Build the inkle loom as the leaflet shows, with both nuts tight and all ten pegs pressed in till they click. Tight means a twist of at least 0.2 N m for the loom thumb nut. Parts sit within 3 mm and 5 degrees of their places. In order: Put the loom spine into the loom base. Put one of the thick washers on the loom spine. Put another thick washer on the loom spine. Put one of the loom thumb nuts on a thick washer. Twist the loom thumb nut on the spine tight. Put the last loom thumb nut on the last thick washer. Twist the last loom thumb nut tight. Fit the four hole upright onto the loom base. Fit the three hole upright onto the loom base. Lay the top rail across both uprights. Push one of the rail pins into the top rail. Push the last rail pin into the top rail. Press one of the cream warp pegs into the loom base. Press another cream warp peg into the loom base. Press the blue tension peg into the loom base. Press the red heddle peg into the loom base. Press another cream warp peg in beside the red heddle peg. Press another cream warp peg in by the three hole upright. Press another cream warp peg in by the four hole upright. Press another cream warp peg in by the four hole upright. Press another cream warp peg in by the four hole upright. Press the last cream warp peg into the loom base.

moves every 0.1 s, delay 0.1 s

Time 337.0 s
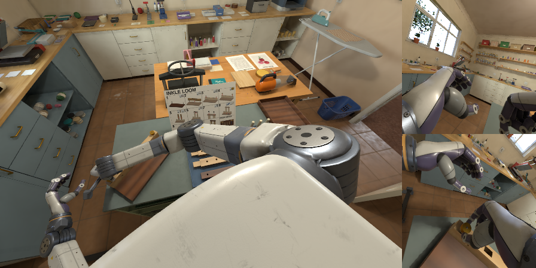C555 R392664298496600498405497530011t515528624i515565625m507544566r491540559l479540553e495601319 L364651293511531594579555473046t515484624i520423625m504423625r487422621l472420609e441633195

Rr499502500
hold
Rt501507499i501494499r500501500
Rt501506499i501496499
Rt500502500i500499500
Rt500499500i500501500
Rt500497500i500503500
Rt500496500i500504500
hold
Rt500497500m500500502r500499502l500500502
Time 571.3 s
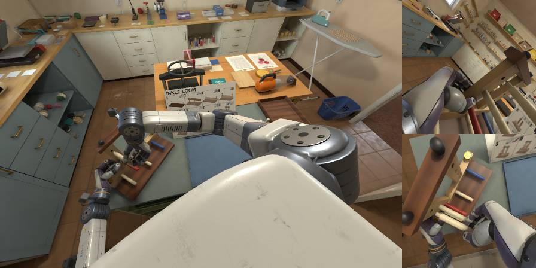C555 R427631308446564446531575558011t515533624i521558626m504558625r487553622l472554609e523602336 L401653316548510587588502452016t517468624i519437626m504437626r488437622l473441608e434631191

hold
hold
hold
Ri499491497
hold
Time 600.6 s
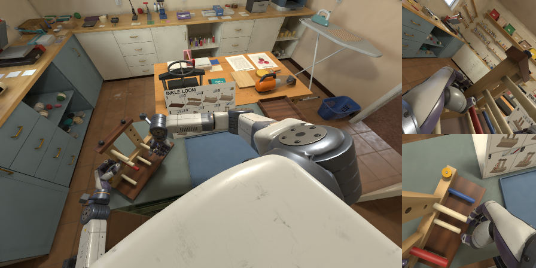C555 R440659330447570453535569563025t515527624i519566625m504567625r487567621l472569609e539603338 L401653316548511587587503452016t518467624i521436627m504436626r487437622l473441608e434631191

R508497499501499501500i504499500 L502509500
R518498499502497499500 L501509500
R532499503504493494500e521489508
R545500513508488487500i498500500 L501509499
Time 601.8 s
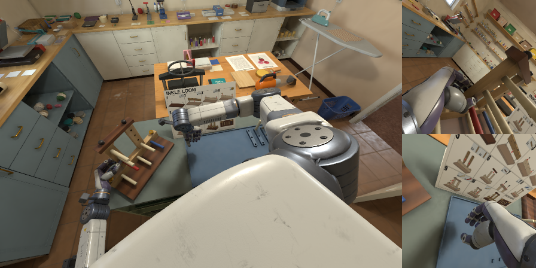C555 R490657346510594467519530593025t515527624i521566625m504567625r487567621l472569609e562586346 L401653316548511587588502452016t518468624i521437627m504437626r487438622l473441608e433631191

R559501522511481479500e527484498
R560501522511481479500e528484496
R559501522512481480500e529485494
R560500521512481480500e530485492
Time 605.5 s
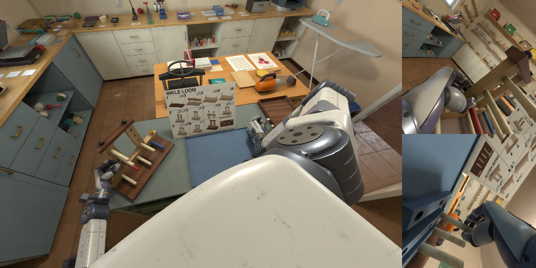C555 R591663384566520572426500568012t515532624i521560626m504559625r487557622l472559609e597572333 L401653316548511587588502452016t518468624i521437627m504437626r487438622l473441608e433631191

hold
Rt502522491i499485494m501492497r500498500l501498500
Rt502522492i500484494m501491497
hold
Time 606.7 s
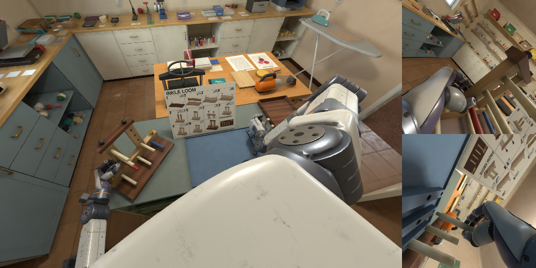C555 R590657384567521571427500568009t515534624i520559626m504558625r487554622l473555609e600568332 L401653316548511587588502452016t518468624i521437627m504437626r487438622l473441608e433631191

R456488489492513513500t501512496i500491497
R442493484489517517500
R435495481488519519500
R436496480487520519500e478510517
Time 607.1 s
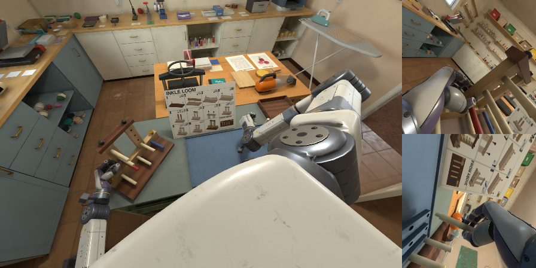C555 R573653378573541555441496581009t515534624i521559625m504558625r487554622l473555609e601565333 L401653316548511587588502452016t518468624i521437627m504437626r487438622l473441608e433631191

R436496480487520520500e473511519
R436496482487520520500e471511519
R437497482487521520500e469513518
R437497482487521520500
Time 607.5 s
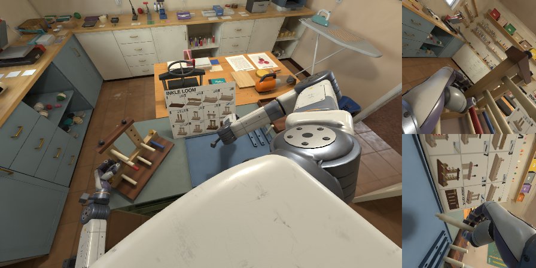C555 R548653369568569525467499594009t515534624i521559625m504558625r487553622l473555609e591569339 L401653316548511587588502452016t518468624i521437627m504437626r487438622l473441608e433631191

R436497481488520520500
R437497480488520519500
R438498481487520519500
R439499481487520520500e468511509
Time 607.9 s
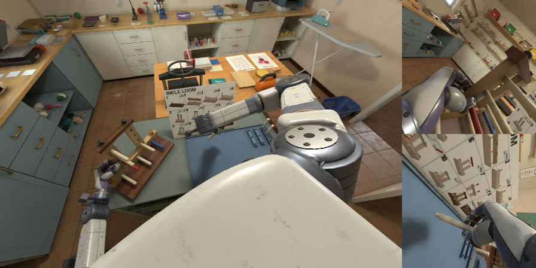C555 R522651359549587494494510599009t515534624i521559625m504558625r487553622l473555609e578575345 L401653316548511587588502452016t518468624i521437627m504437626r487438622l473441608e433631191

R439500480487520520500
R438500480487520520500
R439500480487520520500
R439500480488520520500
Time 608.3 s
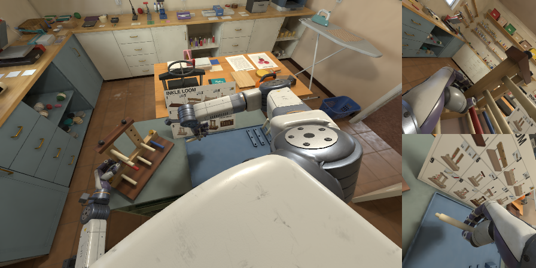C555 R496652349519593468516529594009t515534624i521559625m504558625r487553622l473555609e566580348 L401653316548511587588502452016t518468624i521437627m504437626r487438622l473441608e433631191

R440500480488520520500e477516498
R440500479487520520500e477517496
R438501479487521521500e478519494
R440502479488520520500t501513496i499490497
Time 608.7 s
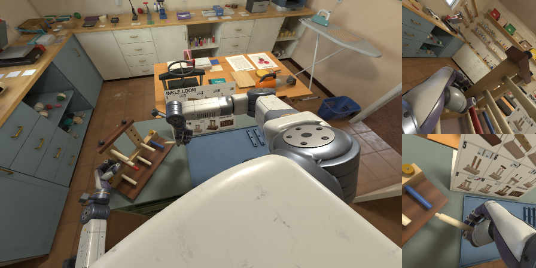C555 R470651340482586452529551581009t515534624i521559625m504558625r487553622l473555609e556587347 L401653316548511587588502452016t518468624i521437627m504437626r487438622l473441608e433631191

R443503480489519519500
R450502486491515515500
R461501497494510510500
R472501506
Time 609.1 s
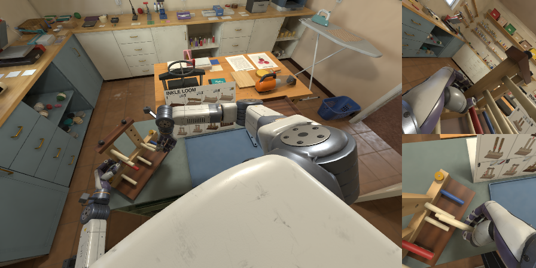C555 R448651332452571448533569564009t515534624i521559626m504558625r487553622l473555609e547596343 L401653316548511587588502452016t518468624i521437627m504437626r487438622l473441608e433631191

R481501508
R488500506500500501500t501512496m501497499
Ri499491496
R498501502t501511496
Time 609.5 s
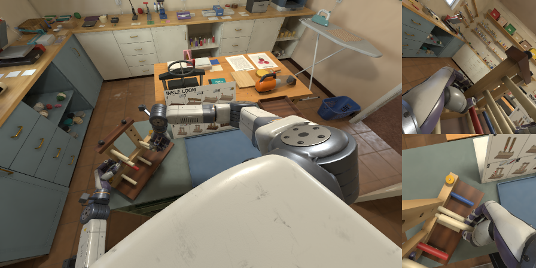C555 R441651334448568449532571562010t515534624i521559626m504558625r487553622l473555609e541598342 L401653316548511587588502452016t518468624i521437627m504437626r487438622l473441608e433631191

hold
Rt502513496i500491497
Rt503517494i500489496m500496498
R499501502500501500500t503518494
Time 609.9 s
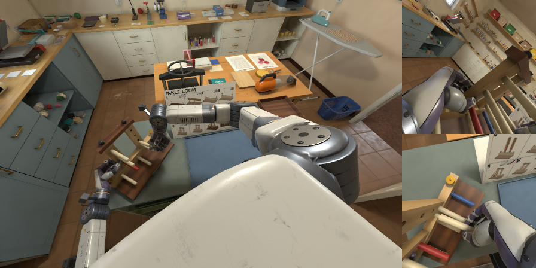C555 R441651335448568449532571562009t514533624i520558625m505558625r487553622l473555609e540598342 L401653316548511587588502452016t518468624i521437627m504437626r487438622l473441608e433631191

R498501504500502499500i500488496m500495498r500499500
R496501505t502513496i500489496m500496499
R495501504t502509498i499490497m500497500
R496501503500501500500m500497499
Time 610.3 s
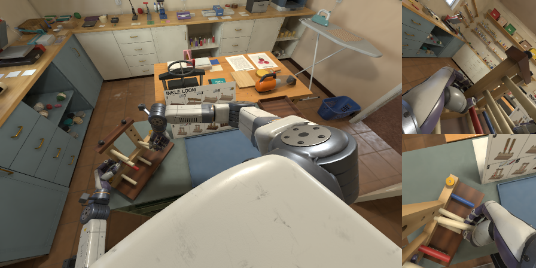C555 R440651336448569450534571562007t515535623i522559625m504557625r487553622l473555609e540598342 L401653316548511587588502452016t518468624i521437627m504437626r487438622l473441608e433631191

Rt502509498i499491497m500498499
Rt503509498i500492498
Rt503508498i500493498m500500499
Rt503507498i500494498
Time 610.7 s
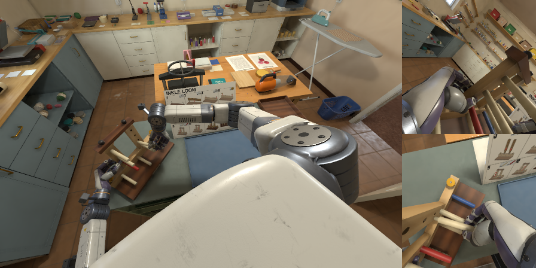C555 R439651336447569450534571562008t515534624i521558626m504557625r487553622l473555609e539598342 L401653316548511587588502452016t518468624i521437627m504437626r487438622l473441608e433631191

Rt502505499
Rm500499500
Rt502509497i499492497
Rt502513495i499491496m500498499
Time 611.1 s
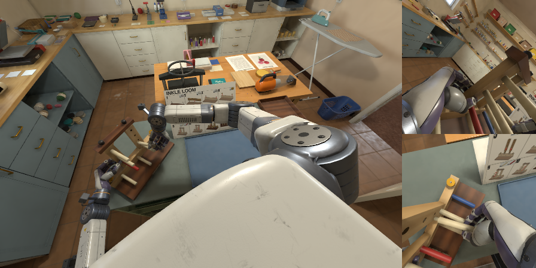C555 R439651336447569450534571562009t515533624i521558625m504557625r487553622l473555609e539598342 L401653316548511587588502452016t518468624i521437627m504437626r487438622l473441608e433631191

R500501501500502500500m500498499
R500500501500503500500t502514496i499489496m500496499r500499500l500498500
R500500500500504501500t503516495i499487496
R500500500500504501500t503517495i499486496m500496499
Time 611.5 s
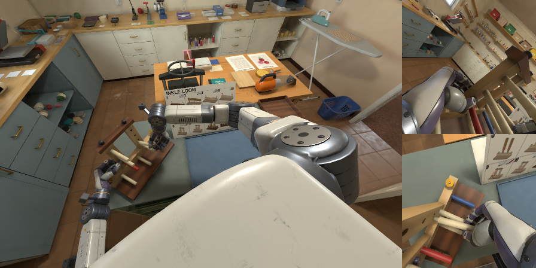C555 R439651336446569452536571561007t515535624i520558625m504556625r487552622l473554609e539598342 L401653316548511587588502452016t518468624i521437627m504437626r487438622l473441608e433631191

R500500500500504501500i500486495
R500500501500504501500t503514495
R500500501500503500500t503513496i500487495m500498499
R499500501500502500500t503511496i499489496e500497502
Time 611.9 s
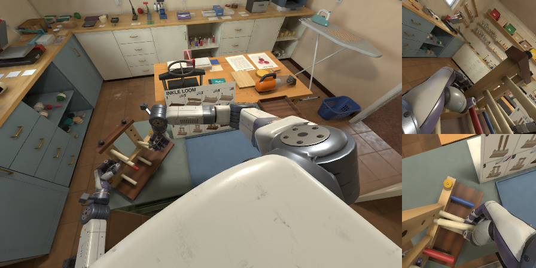C555 R440651336442568455538571559006t515535624i521558626m504555625r487552622l473553609e541599341 L401653316548511587588502452016t518468624i521437627m504437626r487438622l473441608e433631191

Rt503510497
Rm500499499
Rm500499500
Rt503510497i499490496
